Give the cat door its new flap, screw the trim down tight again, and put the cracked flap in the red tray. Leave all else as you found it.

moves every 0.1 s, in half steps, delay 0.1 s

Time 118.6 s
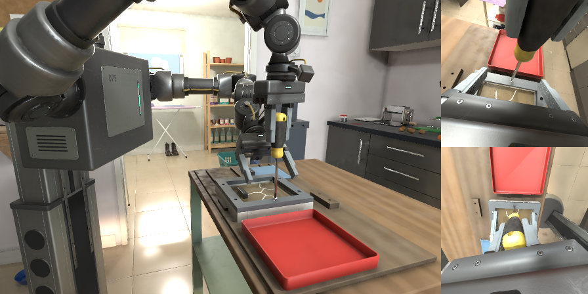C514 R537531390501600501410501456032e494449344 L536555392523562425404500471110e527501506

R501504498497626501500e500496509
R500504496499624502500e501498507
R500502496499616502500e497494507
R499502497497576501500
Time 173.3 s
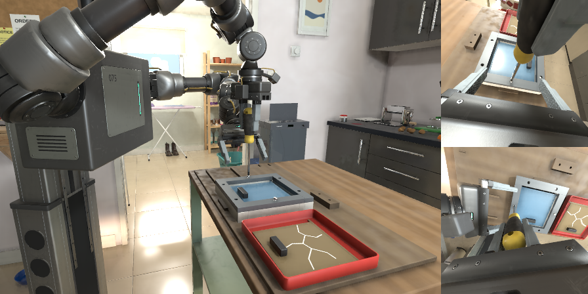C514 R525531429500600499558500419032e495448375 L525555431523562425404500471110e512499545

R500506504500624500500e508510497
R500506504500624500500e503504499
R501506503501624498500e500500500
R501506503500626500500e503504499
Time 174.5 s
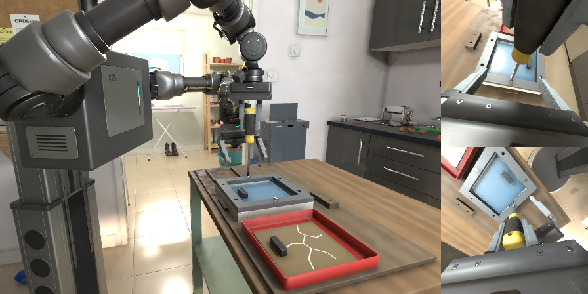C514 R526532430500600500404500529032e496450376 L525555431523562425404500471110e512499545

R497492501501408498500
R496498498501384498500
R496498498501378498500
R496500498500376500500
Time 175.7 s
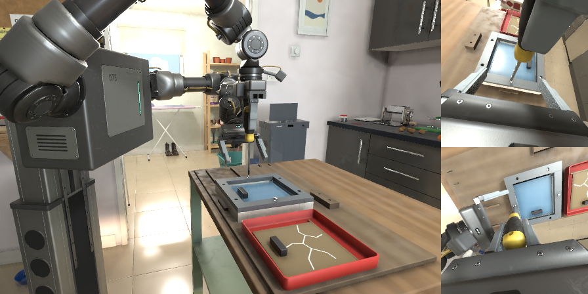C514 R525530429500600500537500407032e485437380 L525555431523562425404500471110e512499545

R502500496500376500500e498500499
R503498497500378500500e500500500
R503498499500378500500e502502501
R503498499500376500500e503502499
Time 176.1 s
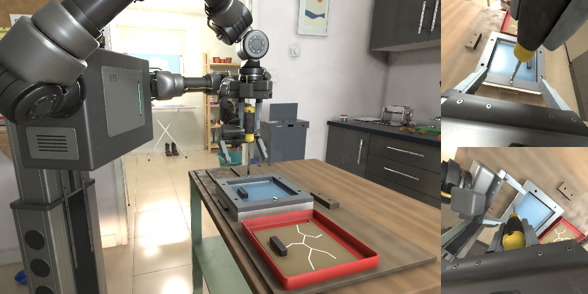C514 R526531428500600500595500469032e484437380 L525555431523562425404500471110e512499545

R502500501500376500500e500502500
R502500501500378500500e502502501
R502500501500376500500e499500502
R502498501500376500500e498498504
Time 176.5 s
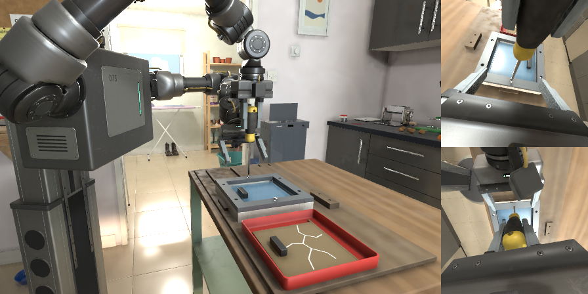C514 R526530428500600500585500552032e484437381 L525555431523562425404500471110e512499545

R501500503500384500500
R499506502500426500500
R498514499500470500500
hold
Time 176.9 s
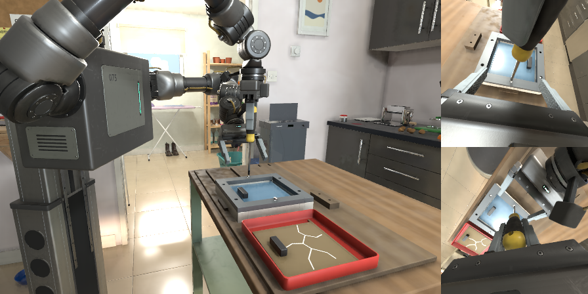C514 R527531429500600500526500597032e483436382 L525555431523562425404500471110e512499545

R500506500
hold
hold
hold
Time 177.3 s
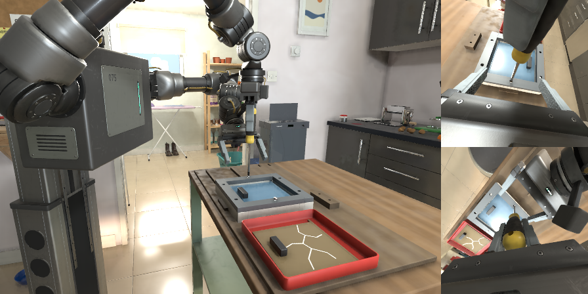C514 R526532429500600500524500597032e484436382 L525555431523562425404500471110e512499545

R500506500500548500500
R499506497500598500500
R499506497502622501500
R499506497502626501500
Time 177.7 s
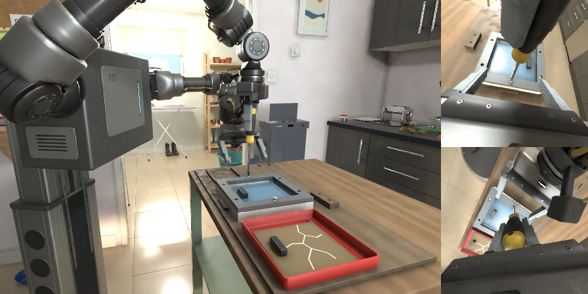C514 R526532429500600499553500585032e485437381 L525555431523562425404500471110e512499545

R498506499502626501500
R498506499502624501500
R497506501502626501500
R497506501502626501500
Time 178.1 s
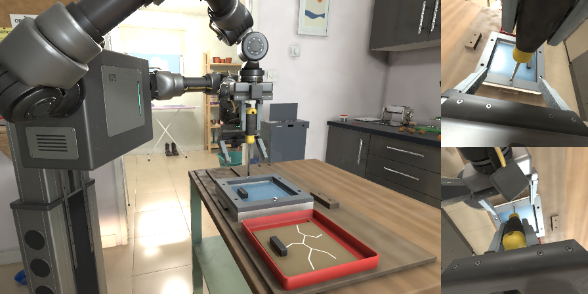C514 R526532428500600499599500514032e490442377 L525555431523562425404500471110e512499545

R497506501502626501500
R497506501502626501500
R498506504502624501500
R498506504502624501500e514520493
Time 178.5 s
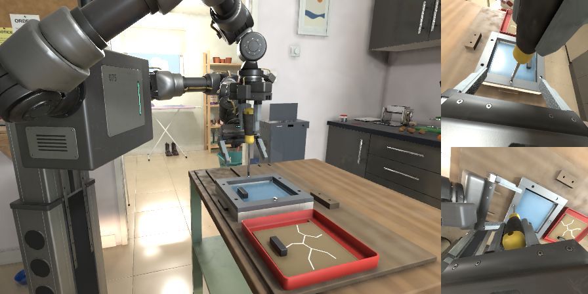C514 R525532429500600499574499433032e494447375 L525555431523562425404500471110e512499545

R498506504502626501500e508512497
R498506504502626501500e502502496
R500506504502624501500e505506498
R501506503502624501500e503504499
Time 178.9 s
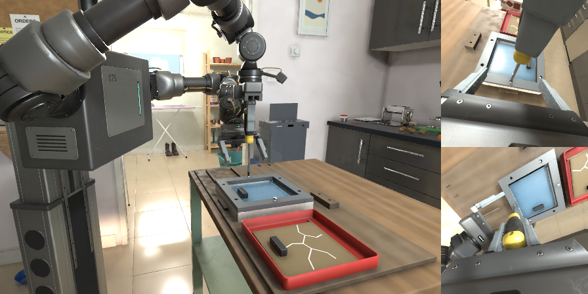C514 R525532429500600499496499400032e496449375 L525555431523562425404500471110e512499545

R503506503502626501500e500502500
R503506503502624501500e503506499
R503506503500626500500e504504502
R504506502500626500500e505506498
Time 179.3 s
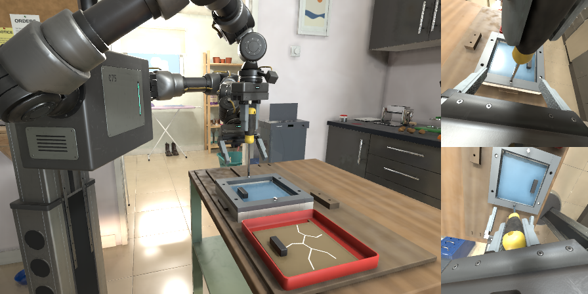C514 R525532429500600500421500438032e496449375 L525555431523562425404500471110e512499545

R504506502502626501500e504506495
R503504499502616501500
R502498501500576500500
R502492501500524500500
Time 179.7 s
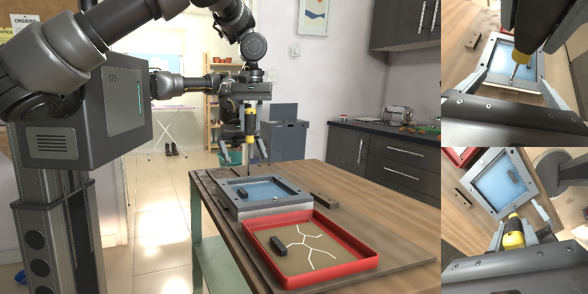C514 R526532430500600500402500519032e496450376 L525555431523562425404500471110e512499545

R500490500500460500500
R498492499503408499500
R496496500503382499500
R496500498500378500500
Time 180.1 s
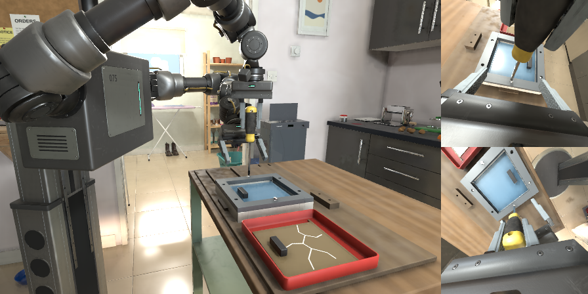C514 R526531430500600500400500500032e495449376 L525555431523562425404500471110e512499545

R498500499500378500500
R498500499500378500500
R496498498501378498500
R497498497501378498500e476470509
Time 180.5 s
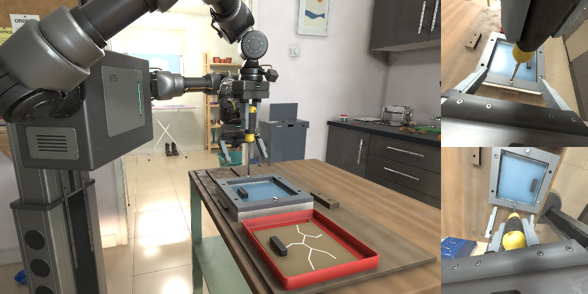C514 R526531430499600500435500424032e492445377 L525555431523562425404500471110e512499545

R497498497501376498500
R499498497500378500500
R501500498500376500500
R502500496500376500500
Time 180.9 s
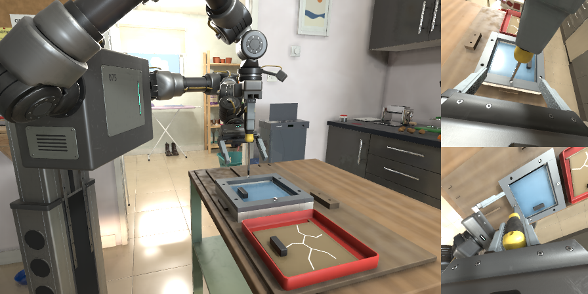C514 R525530429500600500516500401032e487439379 L525555431523562425404500471110e512499545

R502500496500376500500
R501498498500378500500e495496502
R501498498500378500500e502502496
R503500499502378501500
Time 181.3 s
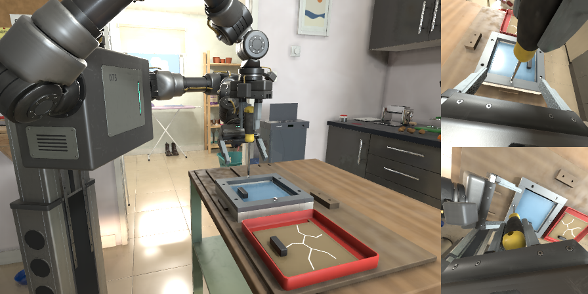C514 R525531429500600500586500449032e484436381 L525555431523562425404500471110e512499545

R503500497500378500500e497498501
R502498501500376500500e503504497
R502498501500376500500e503504499
R502498501500376500500e502502501
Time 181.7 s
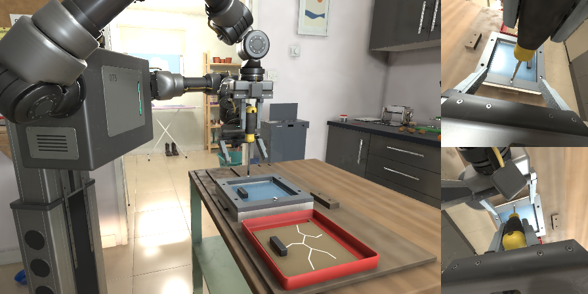C514 R526531428500600500594500533032e484437381 L525555431523562425404500471110e512499545

R502500501500376500500
R501502503500386500500
R499508502500424500500
R497512501
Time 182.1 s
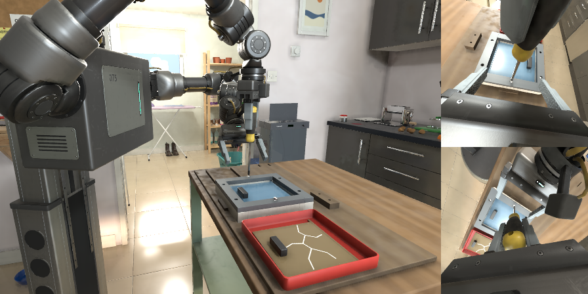C514 R527531429500600500537500593032e483436382 L525555431523562425404500471110e512499545

R501510498
hold
hold
R500506500500500500500
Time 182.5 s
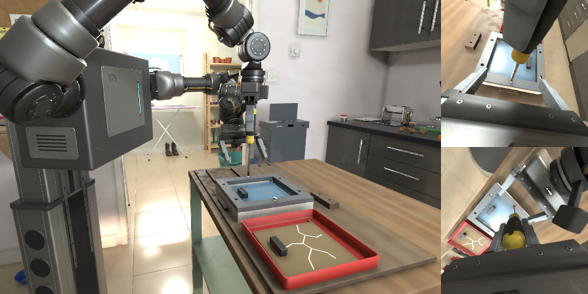C514 R526532429500600500524500597032e483436383 L525555431523562425404500471110e512499545

hold
R500506500500526500500
R498506499500574500500
R499506497500610500500
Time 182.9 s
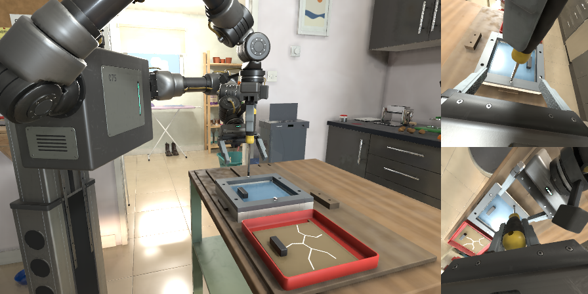C514 R526532429500600500529500596032e483436383 L525555431523562425404500471110e512499545

R499506497502624501500
R499506497502624501500
R496506498502626501500
R497506501502626501500
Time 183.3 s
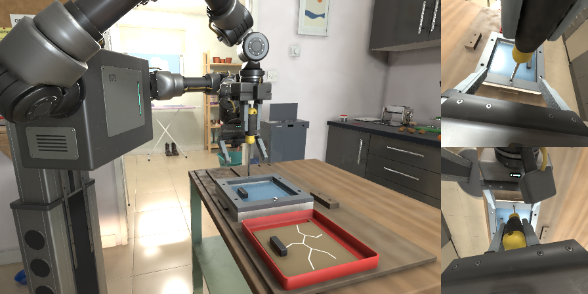C514 R526532429500600500589500546032e488440379 L525555431523562425404500471110e512499545

R497506501502624501500
R497506501502626501500
R497506501502626501500
R498506504502626501500
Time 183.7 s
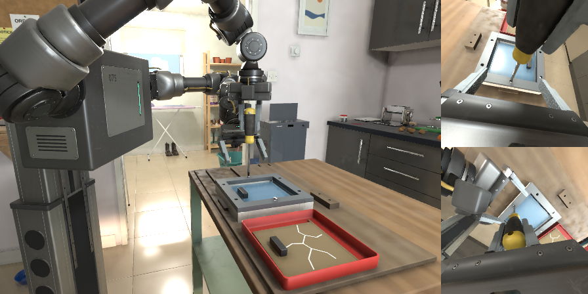C514 R526532429501600499592499461032e492445376 L525555431523562425404500471110e512499545

R498506504502626501500
R498506504504626502500e515520491
R499506502504626502500e510512493
R500506504502626501500e503504497
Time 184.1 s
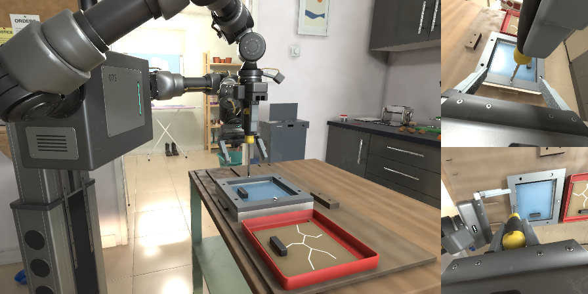C514 R525532429500600499530499404032e496449375 L525555431523562425404500471110e512499545

R500506504502624501500e503504499
R500506504502626501500e503504499
R502506505502626501500e503504499
R503506503502624501500e505508498
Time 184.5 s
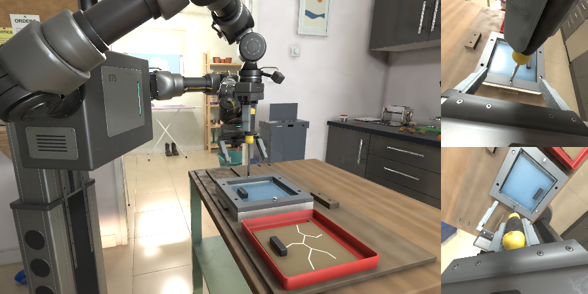C514 R525532429500600499445499416032e496449375 L525555431523562425404500471110e512499545

R503506503502624501500e504506495
R504506502503624499500e502502495
R504506502502626501500e504506495
R502502501502600501500
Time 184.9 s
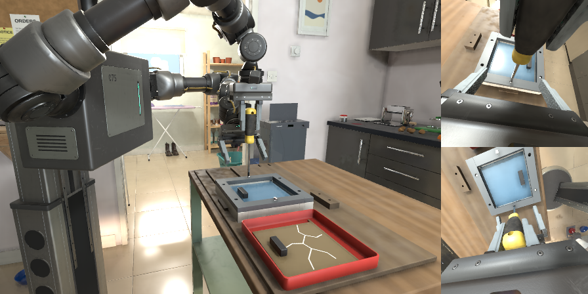C514 R526532430500600499401500488032e495449376 L525555431523562425404500471110e512499545

R502494501502554501500
R500490500502490501500
R497490501503430499500
R496496500501392498500
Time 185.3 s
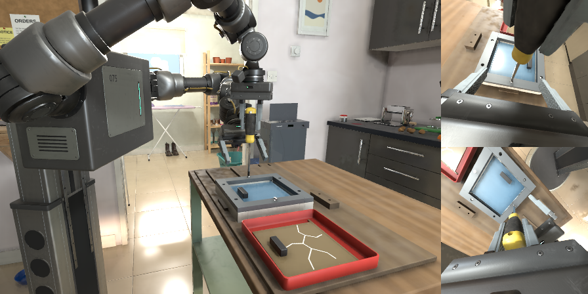C514 R526531430499600500404499527032e496450376 L525555431523562425404500471110e512499545

R496498500500380500500
R498500499500378500500
R499500497500378500500
R499500497501378498500
